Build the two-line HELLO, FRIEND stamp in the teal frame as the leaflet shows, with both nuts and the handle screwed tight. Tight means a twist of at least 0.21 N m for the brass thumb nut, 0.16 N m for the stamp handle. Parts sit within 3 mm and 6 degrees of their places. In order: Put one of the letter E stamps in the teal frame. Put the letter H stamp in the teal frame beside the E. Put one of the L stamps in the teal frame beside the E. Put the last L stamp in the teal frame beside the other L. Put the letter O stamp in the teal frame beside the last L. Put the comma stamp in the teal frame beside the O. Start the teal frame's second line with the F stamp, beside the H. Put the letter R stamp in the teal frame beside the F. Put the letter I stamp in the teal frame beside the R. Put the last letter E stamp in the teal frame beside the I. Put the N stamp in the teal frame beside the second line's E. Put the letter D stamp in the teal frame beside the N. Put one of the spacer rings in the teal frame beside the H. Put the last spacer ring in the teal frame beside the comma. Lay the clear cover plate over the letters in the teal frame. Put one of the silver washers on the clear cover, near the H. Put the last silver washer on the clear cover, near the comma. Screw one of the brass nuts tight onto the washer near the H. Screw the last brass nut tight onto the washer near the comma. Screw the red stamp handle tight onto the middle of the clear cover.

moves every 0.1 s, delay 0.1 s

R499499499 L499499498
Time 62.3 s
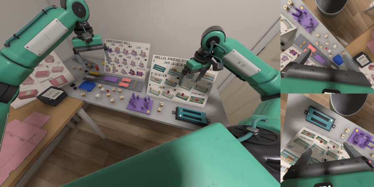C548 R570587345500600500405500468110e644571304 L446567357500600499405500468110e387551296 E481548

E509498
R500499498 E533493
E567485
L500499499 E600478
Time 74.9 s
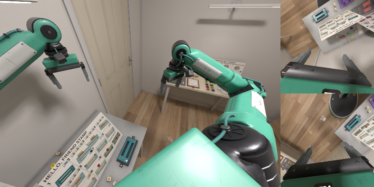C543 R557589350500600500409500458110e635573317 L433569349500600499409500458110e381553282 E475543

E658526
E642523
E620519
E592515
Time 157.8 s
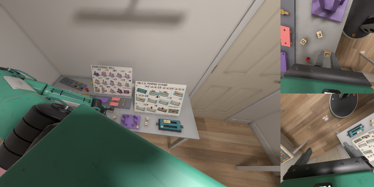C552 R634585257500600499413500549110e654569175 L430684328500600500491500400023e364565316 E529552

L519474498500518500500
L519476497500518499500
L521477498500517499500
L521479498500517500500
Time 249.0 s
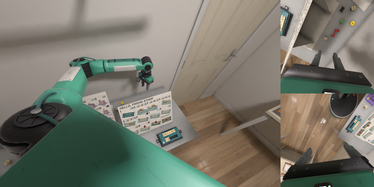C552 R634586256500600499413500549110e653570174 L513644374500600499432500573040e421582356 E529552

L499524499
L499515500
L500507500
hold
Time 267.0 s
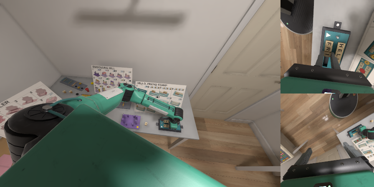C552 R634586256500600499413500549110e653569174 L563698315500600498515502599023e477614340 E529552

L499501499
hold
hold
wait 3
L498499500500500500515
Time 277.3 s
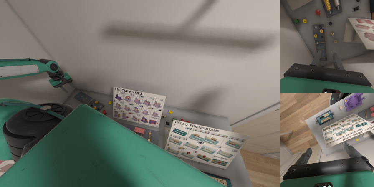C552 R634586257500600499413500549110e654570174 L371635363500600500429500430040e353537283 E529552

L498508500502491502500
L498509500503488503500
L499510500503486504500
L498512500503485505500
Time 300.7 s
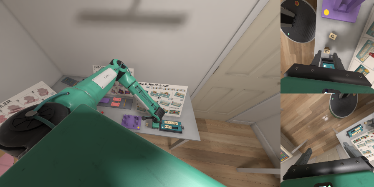C552 R634586256500600499413500549110e652569173 L531694316500600501517499599040e467585357 E529552

hold
L499501499500500500496
L500504499
L500508499
L500510499
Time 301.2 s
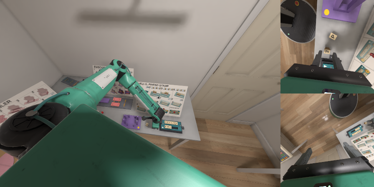C552 R634586256500600499413500549110e653569173 L531695316500600501517499599036e467586357 E529552

L499510499
L499510500
L499508499
L500506499
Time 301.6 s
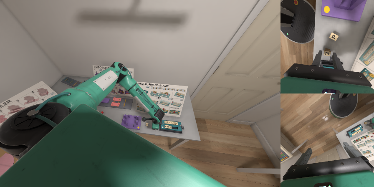C552 R634586256500600499413500549110e653569174 L531699316500600501517499599036e468589356 E529552

hold
hold
hold
hold
hold
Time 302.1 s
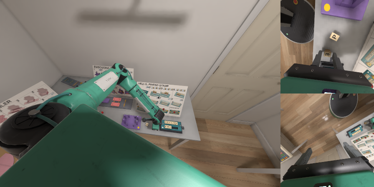C552 R634586256500600499413500549110e653569174 L531701315500600501517499599036e468590355 E529552

hold
L499499500500501500464
hold
hold
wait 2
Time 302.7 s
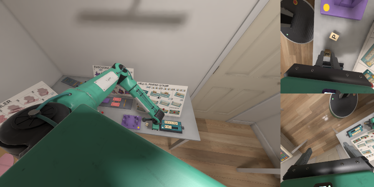C552 R634586256500600499413500549110e653569174 L531701315500600501518499598023e469590355 E529552

hold
L498492499
L498483499
L499474499e498482506
L501468498e500478507
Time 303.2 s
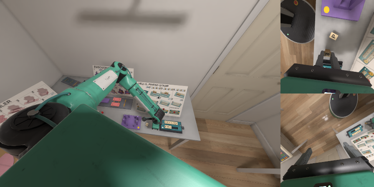C552 R634586256500600499413500549110e653569173 L531696315500600501518499598023e468588356 E529552

L510464498e506478505
L521466496500499500500e514482502
L535476496e526490496
L543488496500499500500e534498491
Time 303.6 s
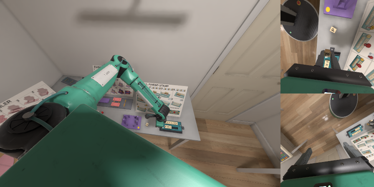C552 R634586256500600499413500549110e653569173 L538682314500600501517499599023e470579358 E529552

L545493496e536502489
L543493496e533503488
L541494496500499499500e531503487
L539496496
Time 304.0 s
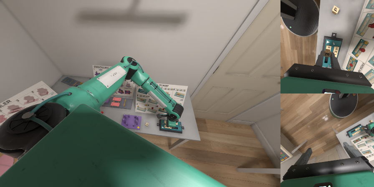C552 R634586256500600499413500549110e652570174 L557679313500600501516499599023e484579354 E529552

L531503496
L522509498
L511512501
L503513502
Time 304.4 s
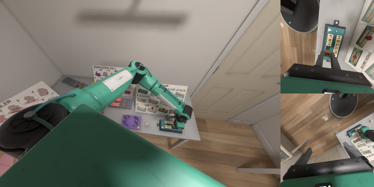C552 R633586256500600499413500549110e652569174 L569682312500600501516499599023e494582348 E529552

L498513501500499500500
L498511500
L499509499
L499507499
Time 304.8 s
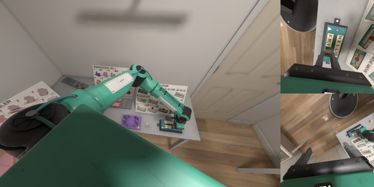C552 R633586256500600499413500549110e652569174 L570687312500600501515499599023e496586346 E529552

L499505500
L499503500
L499502500
hold
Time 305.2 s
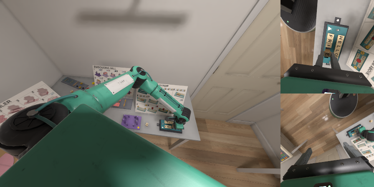C552 R633586256500600499413500549110e652569174 L570689312500600501515499599023e496588345 E529552

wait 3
L499500500
L499502500
L500504500
L501506501500501499500e503502497
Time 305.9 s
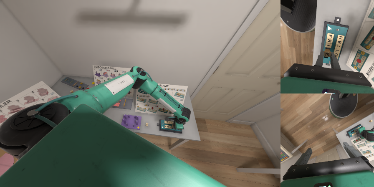C552 R633586256500600499413500549110e652569174 L570690312500600501515499599023e496588345 E529552

L500506501
L499505501
L498504500
L498503500
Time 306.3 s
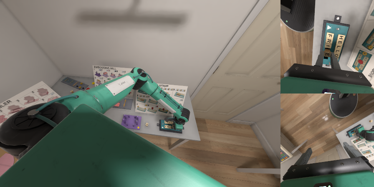C552 R633587256500600499413500549110e652569174 L570693313500600501516499599023e496590344 E529552

hold
L499500500
hold
hold
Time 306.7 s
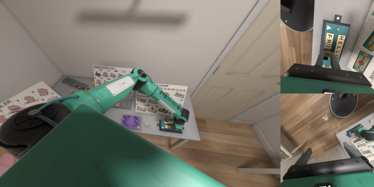C552 R633586256500600499413500549110e652569174 L570694313501600501516499599023e496590344 E529552

hold
L499499499499500500500
L499500499
L499501500
L499502500
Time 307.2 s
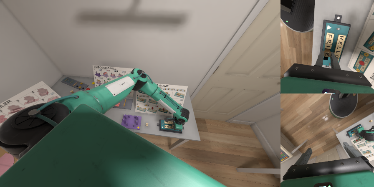C552 R633586256500600499413500549110e652569174 L570694313500600500516500599023e496591344 E529552

hold
L498502500
hold
L499502500
L499503500500499501500
hold
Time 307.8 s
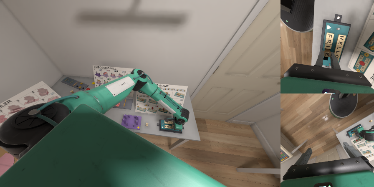C552 R634587257500600499413500549110e652569174 L571695313500600500516500599023e497591344 E529552

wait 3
L499502500
L499501499
L498500499
L498499499
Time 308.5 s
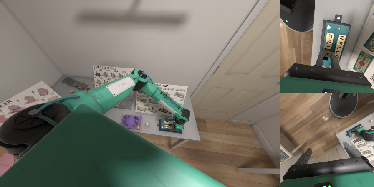C552 R634587257500600499413500549110e653570174 L571695313499600500515500599023e497591343 E529552

L498498499
hold
hold
hold
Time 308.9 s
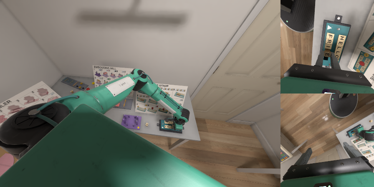C552 R633586256500600499413500549110e652569174 L570694313499600500515500599023e497591343 E529552

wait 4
L499500500
L499501500500501499500
L499501499
L499501499
hold
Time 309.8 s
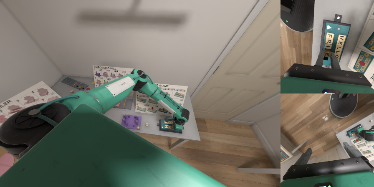C552 R633586256500600499413500549110e652569174 L571695313500600500516500599023e497591343 E529552

L498502500
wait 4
L499501500
hold
L499499500
hold
L499498499
L498498499
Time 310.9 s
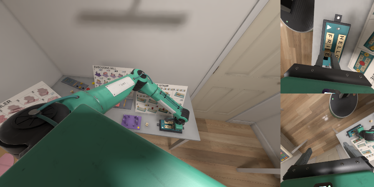C552 R633586257500600499413500549110e652569174 L571695313500600500516500599023e496591343 E529552

hold
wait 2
L499499500
hold
hold
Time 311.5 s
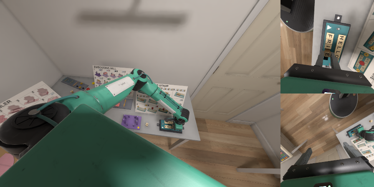C552 R633586256500600499413500549110e652569174 L570694313500600500516500599023e496591344 E529552

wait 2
L499500500500499500500
L498501500
L498501499
L498501499
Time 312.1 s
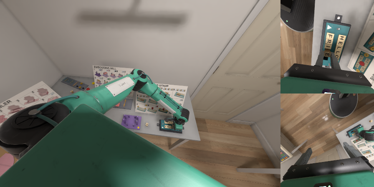C552 R633586256500600499413500549110e652569174 L570695313500600500515500599023e496591343 E529552

hold
hold
L498502499
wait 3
L497501499
L497500499
L497499499
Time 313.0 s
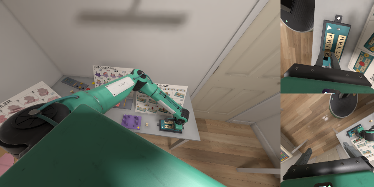C552 R633587257500600499413500549110e652569174 L570695313500600500515500599023e496591344 E529552

L498497499
L499497499
hold
hold
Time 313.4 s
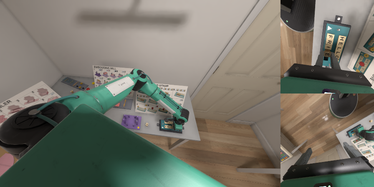C552 R633586256500600499413500549110e652569174 L570694312500600500515500599023e496591344 E529552

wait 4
L499499499
hold
L499500499
L499501500
L499501500
L499501499
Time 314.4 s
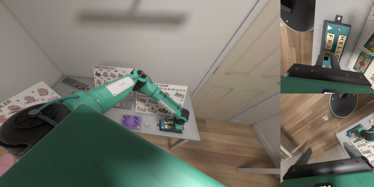C552 R633586256500600499413500549110e652569174 L570695313500600500515500599023e496592343 E529552

L499501499
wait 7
L499500499
hold
L499500500
L499501500
hold
L499502500
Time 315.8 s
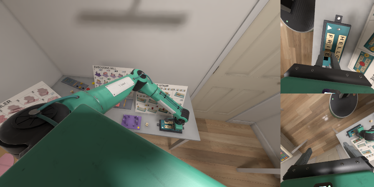C552 R634586256500600499413500549110e652569174 L570695313500600500515500599023e496592343 E529552

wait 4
L499501500
L499500500
hold
hold
L499499501
hold
hold
